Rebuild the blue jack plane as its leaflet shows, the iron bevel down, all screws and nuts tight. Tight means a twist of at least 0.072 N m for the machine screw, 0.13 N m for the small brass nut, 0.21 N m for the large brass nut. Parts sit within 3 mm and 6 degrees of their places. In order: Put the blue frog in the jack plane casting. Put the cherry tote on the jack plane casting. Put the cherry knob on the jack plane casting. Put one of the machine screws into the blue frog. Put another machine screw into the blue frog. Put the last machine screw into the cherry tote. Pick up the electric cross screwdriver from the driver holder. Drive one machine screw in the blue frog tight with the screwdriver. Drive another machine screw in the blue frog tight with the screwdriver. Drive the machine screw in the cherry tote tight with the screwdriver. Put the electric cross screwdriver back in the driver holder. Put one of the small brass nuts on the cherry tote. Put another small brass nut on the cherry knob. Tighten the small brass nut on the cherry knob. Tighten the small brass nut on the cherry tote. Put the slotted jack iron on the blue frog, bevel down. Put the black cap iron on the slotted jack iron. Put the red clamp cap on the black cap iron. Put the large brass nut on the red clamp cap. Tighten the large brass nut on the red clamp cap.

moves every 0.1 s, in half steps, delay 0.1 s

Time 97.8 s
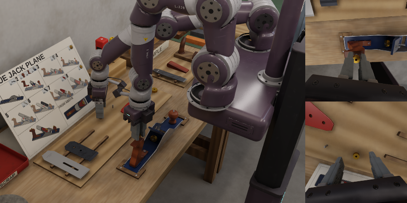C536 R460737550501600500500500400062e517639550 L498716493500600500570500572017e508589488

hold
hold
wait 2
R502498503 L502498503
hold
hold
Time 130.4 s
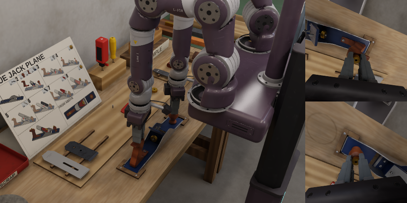C536 R532732549499600500502500400016e541605549 L499719493500600500457500410017e507593489

R503498498500608500500 L503498501501608502500
R503498498498608501500 L503498501501608502500
R503498498498608501500 L503498501500608500500
R502498499498608501500 L503498501498608501500
R502498499498608501500 L503498501499608503500
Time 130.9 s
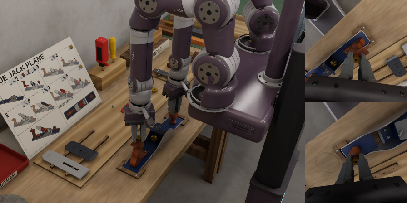C536 R532732550500600501415500447016e541605549 L499719493500600500400500491017e507593489

R502498499498608501500 L503498501501610502500
R502498499498610501500 L503498501500610500500
R502498499498610501500 L503498501500608500500
R502498499500608500500 L503498501500608500500
R502498499500608500500e497498499 L503498501500608500500e499498498
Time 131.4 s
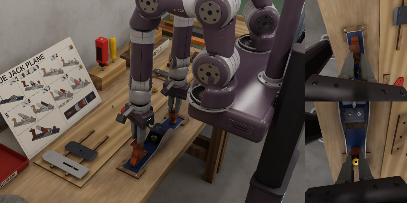C536 R532732550500600500411500546016e541605549 L499719493500600500441500581017e507593488

R501498497498608501500 L502498499500608500500
R502498499498606501500 L502498499500606500500
R502498499500574500500 L502498499501576502500
R500498500500532500500 L502498499501532502500
hold
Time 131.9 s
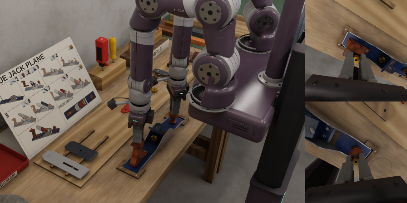C536 R532732549500600500476500597016e541605550 L499719493500600501523499597017e507593488

hold
R500498500501498502515 L502498499500498500514
R500498500501498502507 L502498499500500500507
L503498501500500500500
L503498501
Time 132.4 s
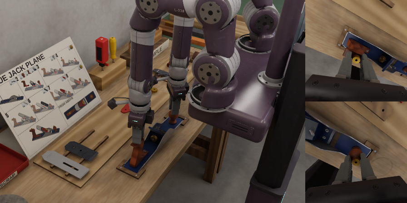C536 R532732549500600500477500597023e541605549 L499719493500600501524499597024e507593488

R503498501500486500500 L503498501500486500500
R503498501500444500500 L502498499500444500500
R503498498500408500500 L502498499500406500500
R503500498500392500500 L503498501500392500500
R502500499500390500500 L503498501500392500500
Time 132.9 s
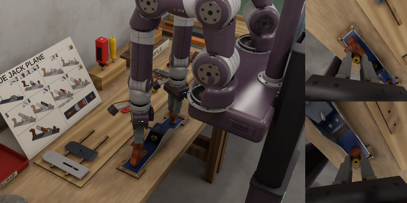C536 R532731549500600500434500575023e541605549 L498719493500600501475499597024e507593488

R503498501500392500500 L503498501500392500500
R503498501500392500500 L502498499500390500500
R503498501500392500500 L502498499500392500500
R502498499500392500500 L502500499500392500500
R502498499500392500500 L503500501500392500500
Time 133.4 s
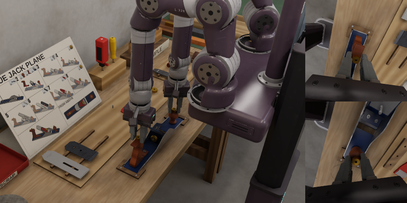C536 R532731549500600500402500482023e541605550 L499719493499600500404499528024e507593488

R503500501500392500500 L503498501502392499500
R503500501500392500500 L503498501502392499500
R502498499501392502500 L502498499500392500500
R502498499501392502500 L503498498500392500500
R503498501502392499500 L503498501500392500500
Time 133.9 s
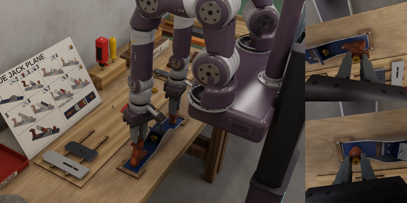C536 R532731549499600500466500406023e542605550 L498719493499600500427500432024e507593488

R503500501502392499500e488500500 L503498501502392499500
R502500499500392500500 L502500499502392499500
R503498501500392500500 L503500498500390500500e490500503
R504498500500392500500 L503498501500392500500
R502500499500392500500 L503498501500392500500
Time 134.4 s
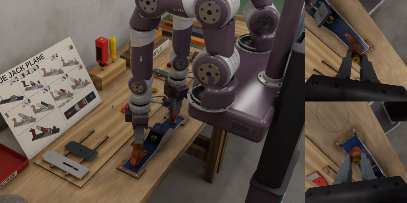C536 R532731549500600500563500423023e540605550 L499719493500600500522500403024e507593489

R502500499500392500500 L503498501502392499500
R500498500501392502500 L502498499503392501500
R503498501501392502500 L502498499500392500500
R503498501500392500500 L502498499500392500500
R501498502500392500500 L501498502500392500500
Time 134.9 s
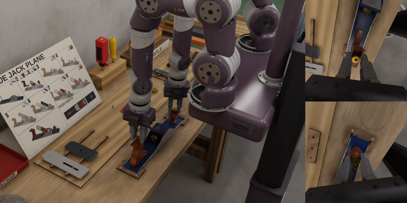C536 R532732549500600500599500515023e541605549 L499719492500600500595500469024e507593488

R500498500500392500500 L501498502500392500500
R500498500501392502500 L502498499500392500500
R503498501501392502500 L503498498500392500500
R502498499500404500500 L504498500500404500500
R502498499500446500500 L503498501500446500500
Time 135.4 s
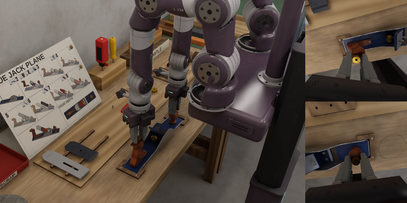C536 R532731550500600500539500592023e541605550 L499719492500600500576500565024e507593488

hold
hold
R504500500
hold
R502498499500500500500
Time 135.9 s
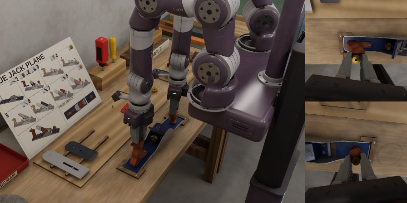C536 R532731550500600500525500597023e541605550 L499719493500600500565500576024e507592489

hold
hold
R503500501500500500488 L503498501501500502488
hold
hold
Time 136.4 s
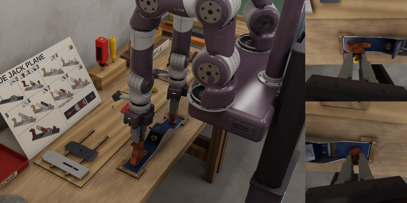C536 R531731550500600500525500597017e541605549 L499719493500600501566500575017e507593488

hold
R503498501500514500500 L502498499500514500500
R503498501500556500500 L502498499500554500500
R503498501500592500500 L502498499498592501500
R503498501500606500500 L502498499498608501500
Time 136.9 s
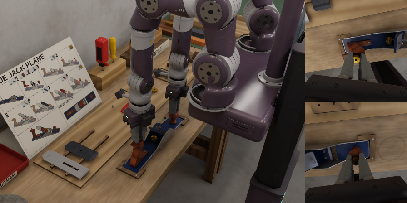C536 R532731550500600500551500586017e541605550 L499719493500600501584500555017e507593488

R503498498500610500500 L502498499500608500500
R503498498500610500500 L502498499500608500500
R502498499500608500500 L502498499500608500500
R502500499500608500500 L502498499500608500500
R502500499500608500500 L502498499500608500500
